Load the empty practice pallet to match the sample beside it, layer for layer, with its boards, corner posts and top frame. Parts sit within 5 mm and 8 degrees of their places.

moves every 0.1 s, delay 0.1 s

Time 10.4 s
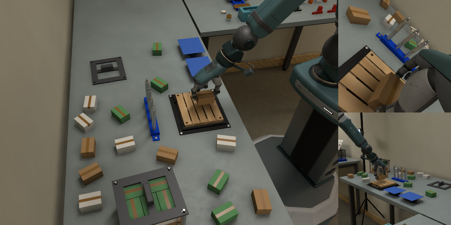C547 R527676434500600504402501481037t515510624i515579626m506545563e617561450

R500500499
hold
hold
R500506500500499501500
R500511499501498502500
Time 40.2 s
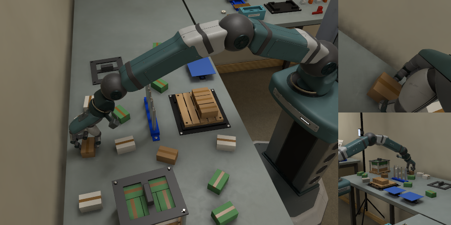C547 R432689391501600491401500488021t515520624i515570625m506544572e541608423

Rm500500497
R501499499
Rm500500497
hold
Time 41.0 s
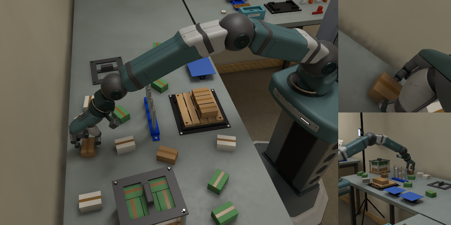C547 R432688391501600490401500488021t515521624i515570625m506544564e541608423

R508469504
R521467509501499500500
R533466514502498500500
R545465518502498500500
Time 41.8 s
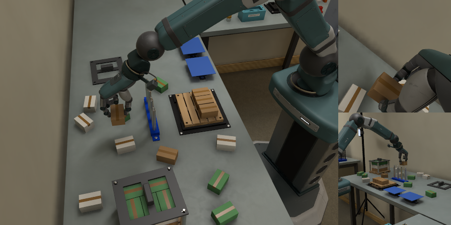C547 R460660403500600495401499484021t515521624i515570626m506545563e565576430

R555471523503498499500
R557480524504498499500
R557496524504498499500
R555514523503499499500
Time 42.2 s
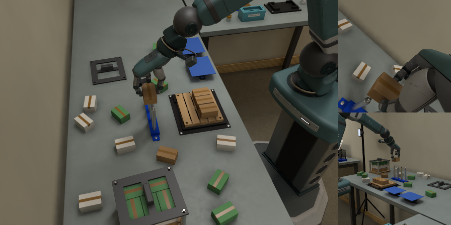C547 R485650413499600499402499481021t515521624i515570626m506545563e589563436

R550530522503499498500
R545540520503499498500
R537540516502499499500
R526534511502500499500
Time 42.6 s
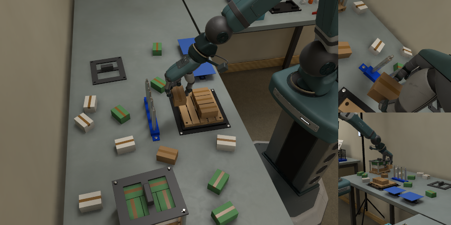C547 R506663421500600503402500480021t515521624i515570626m506545563e604559440

R514523507
R505510504
hold
hold
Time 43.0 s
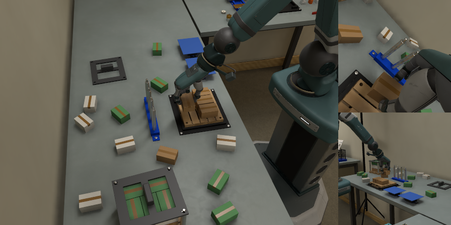C547 R511671424500600504402501480021t515521624i515570626m506545563e603559440

hold
R500510499
R500521499499501501500
R499523500
R500519500500500500500
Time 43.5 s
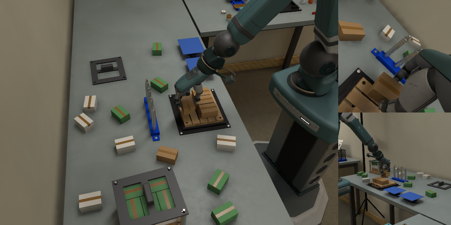C547 R511676424500600504402501481021t515521624i515570626m506545563e600560439

R501512500
R500507500
R500504500
R500502500t500509498i501491498m500500499
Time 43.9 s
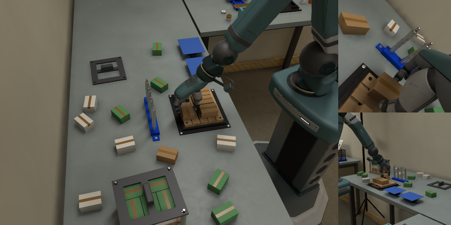C547 R511682424500600504402501481021t515521624i515570626m506545563e594561439

Rt500503500i500497500m500500499
Rt500499500i500501500m500500501
Rt500497500i500503500m500500501
Rt500496500i500504500
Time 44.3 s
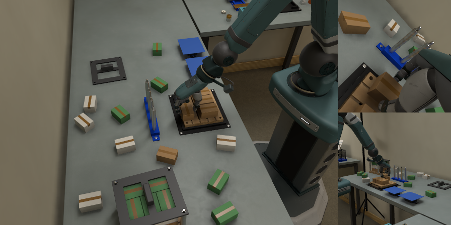C547 R511683424500600504402501481023t515520624i514571626m506545563e594561439

hold
Rt500499500i500504500m500499503
Ri501502500m500499506
Rt501501500m500499507
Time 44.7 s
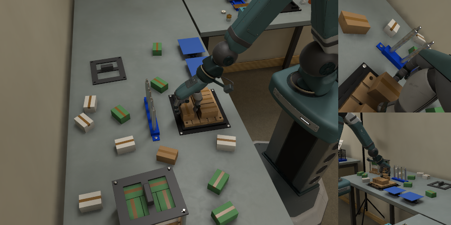C547 R511683424500600504402501481028t514516624i514575626m506544564e594561439

Rm500500506
Rm500500504
Rm500500503
hold
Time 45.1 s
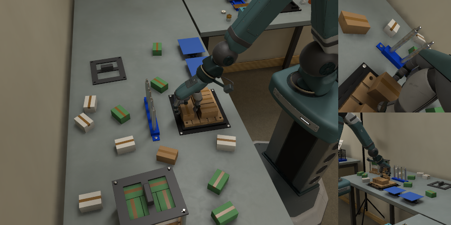C547 R511683424500600504402501481028t515517624i515576626m506543572e594561439

R499499500500500497500
R495494499502500483500
R492489499504500470500
R495491500503500476500
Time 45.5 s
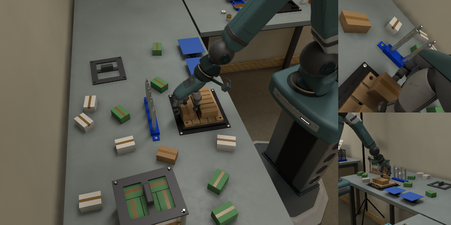C547 R511681424511599505403511481027t515517624i515576626m506543574e592562438

R501496501
R508498502500500498500
R512499503
R512500503
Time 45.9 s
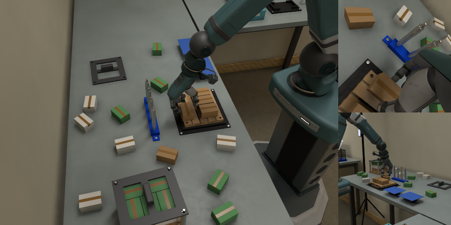C547 R512679424531595508407532482028t515517624i515576626m506543574e588563438

R512500502500500500500
R507500501
hold
hold
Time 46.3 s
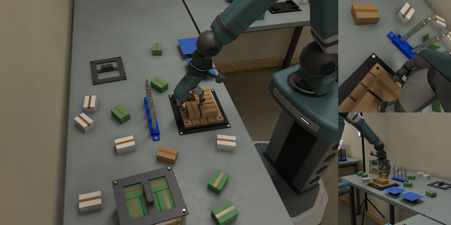C547 R517679425531595508407532482028t515517624i515576626m506543574e592562438

R498497500
R497492499t500495500i500505500
R497484497500498500500t500494500i500506500
R496479492501495501500
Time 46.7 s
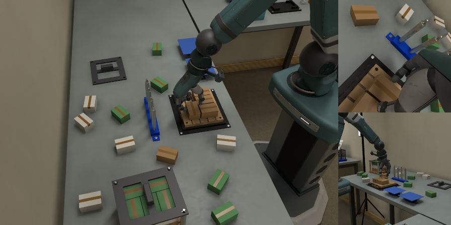C547 R516677425531595508407532482029t515516624i515577626m506543574e592561439

R492484481502487503500t500497500
R486493469503480505500
R483501459504476507500
R482504455504473508500
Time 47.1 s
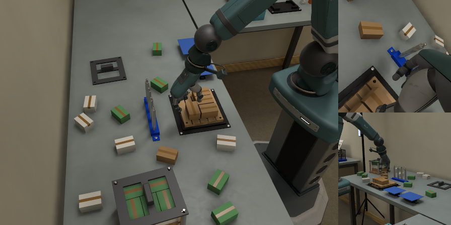C547 R512671417525595516411529466036t515511624i515582626m506543574e594561437

R482505452505472508500
R481505450505473509500
R481506450505473510500
R483507453504475510500
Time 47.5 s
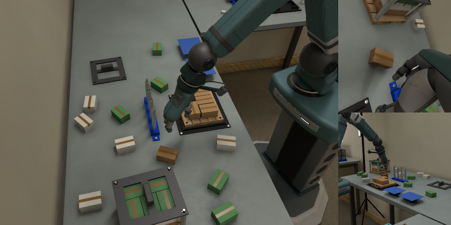C547 R502673398504595530429523434037t515511624i515582626m506543574e586564430

R487511463503481508500
R492514475502488505500
R496509487501494503500
R500503495
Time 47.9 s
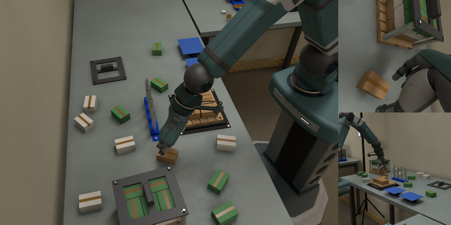C547 R495677383484593534448521417037t515511624i515582626m506543574e579569423

hold
hold
hold
R500500500
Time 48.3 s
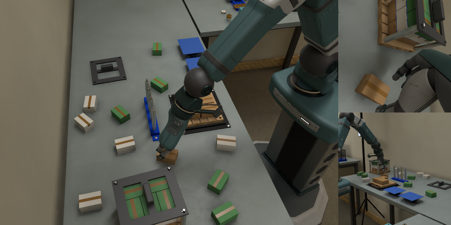C547 R495678382482593534449521416037t515511624i515582626m506543574e579569422

R500505500
R500515500
R500520501
R500520501
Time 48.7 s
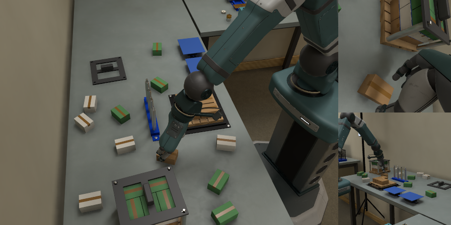C547 R495682382482593534449521416037t515511624i515582626m506543574e577570422

R500515500t500506500i500496500
R500511500
R501507500i500495500
R501504500t500504500i500495500
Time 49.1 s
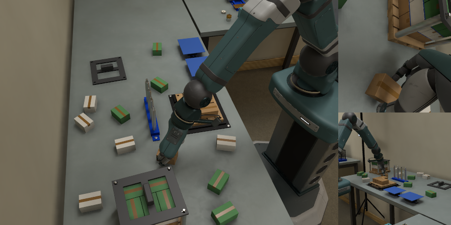C547 R495688382482593534449521416030t515516624i515579626m506543574e574572420

Rt500504500i500494500
Rt500504500i500494500
Rt500504500i500493500
Rt500502499i500496499
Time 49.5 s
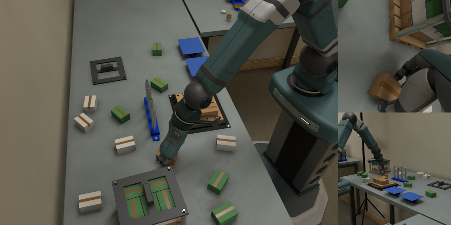C547 R495689382482593534449521416025t515519625i515573626m506543574e574573420

Rt500507499i500493498m500500498
Rt500511498i501489497m500500497
R500500500m500500497
R500493500t501512498i502489498m500500497
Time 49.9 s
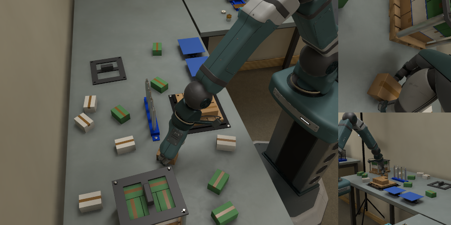C547 R495689382482593534449521416023t515520624i515571625m506543572e574573420

R501481501m500500497
R502472508499504499500i501489498m500500497
R504469520497510498500m500500497
R505469534496517496500
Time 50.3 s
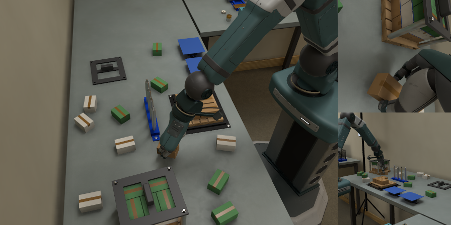C547 R496680384485593533446520419022t515520624i515572625m506544568e577570422

R507470547494523494500m500500497
R508471555493527494500
R509474558493529494500
R509483559493530494500m500501498
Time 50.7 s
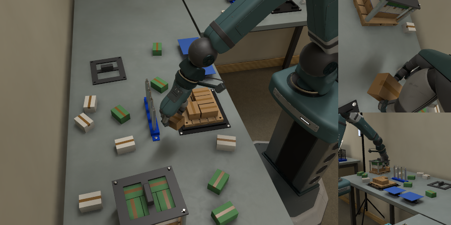C547 R500667404502597526422518441022t515520624i515572625m506544565e588563432

R509496559493530495500
R509505559493530496500
R509508559493530496500
R509511552494526496500
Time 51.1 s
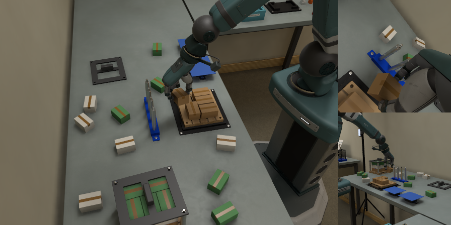C547 R505666427517598510404519479023t515520624i515572625m506545563e596560439

R508514539496520497500
R504512525498512499500
R502506513
hold
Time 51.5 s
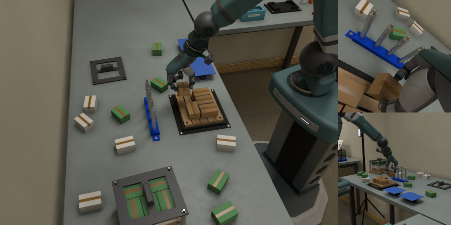C547 R508671440522598499402522503023t515520624i515572625m506545563e596560442

hold
hold
hold
hold
R499500501
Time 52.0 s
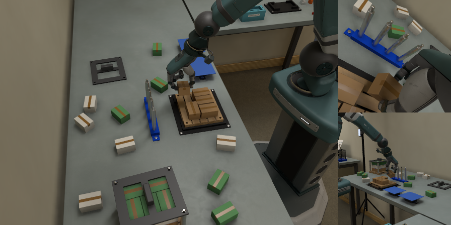C547 R508671441522598499402522503023t515520624i515572625m506545563e596560442

hold
hold
hold
R500512500500499502500
R500523500501499504500
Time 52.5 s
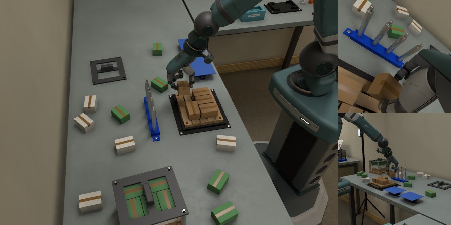C547 R508671441522598499402522503023t515520624i515572625m506545563e596560442

R500525500
R500520499
R501514498500499500500
R501509496
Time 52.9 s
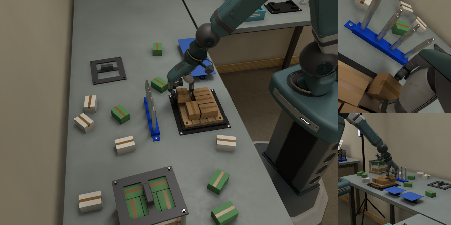C547 R508680441518598500402518502023t515520624i515572625m506545563e590562442

R501505496500499500500t499511498
R501502496500499500500t499508499i501491499
Rt500503500i501497500
Rt501499500i500501500
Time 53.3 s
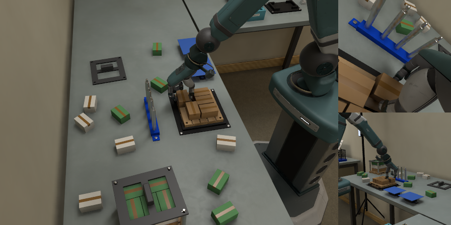C547 R508683440518598501402518500023t515520624i515571625m506545563e589563442

Rt501497500i500503500
Rt501497500i500504500
hold
Rt500499500i500503500m500499503
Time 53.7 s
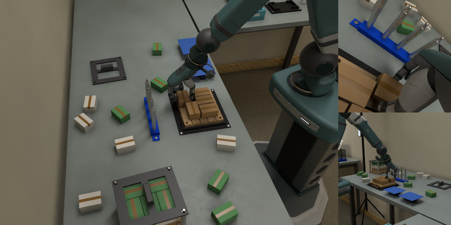C547 R509683439518598500402518500027t515517624i515574626m506545563e589563442

Rm500500506
Ri500501500m500500506
Rm500500506
Rm500499505
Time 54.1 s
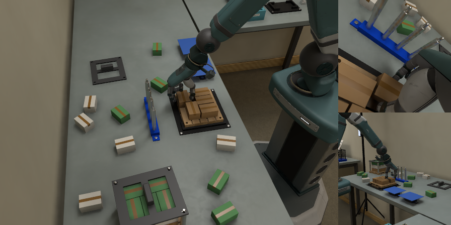C547 R509683439518598500402518500029t516517624i515577626m506544568e589563442

hold
Rm500500502
R499499500500500499500
R498493498500500492500
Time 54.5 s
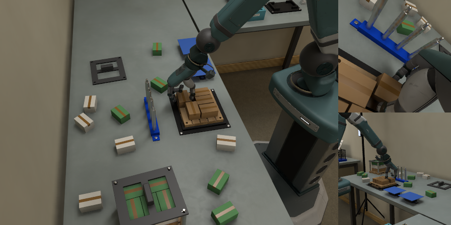C547 R509683439518598500402518500029t516517624i515577626m506543573e589563442

R498488497500500486500
R499491498500500490500
R502496499
R508499500
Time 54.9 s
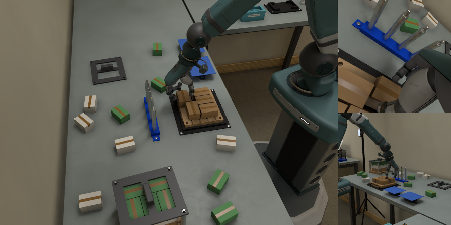C547 R508679439531595500405531500029t516517624i515577626m506543574e587563442

R512500501
R511500502
R509500501
R505500501
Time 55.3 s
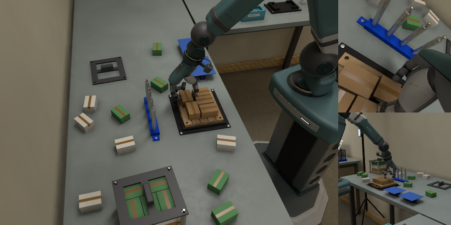C547 R512679439532595500405532500029t516517624i515577626m506543574e590562442

hold
R500500500
hold
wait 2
R498496500
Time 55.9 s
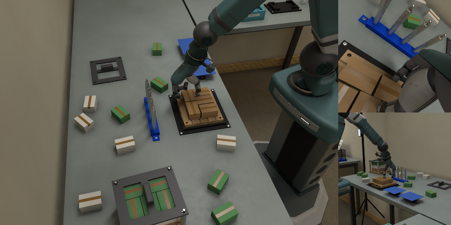C547 R514679439532595500405532500029t516517624i515577626m506543574e591562442

R496491499
R498483499
R500475500
R500471500
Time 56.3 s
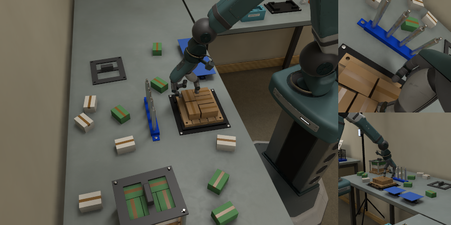C547 R513675439532595500405532500029t516517624i515577626m506543574e593561442

R500474500
R500485500
R500495500
hold
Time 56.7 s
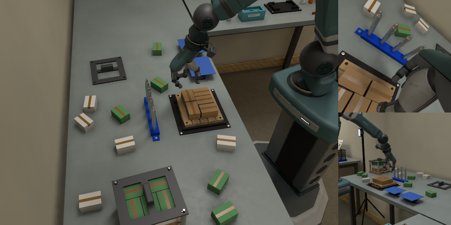C547 R513665439531595500405531500029t516517624i515577626m506543574e599560442

hold
B499500500
B494500503
B485500510
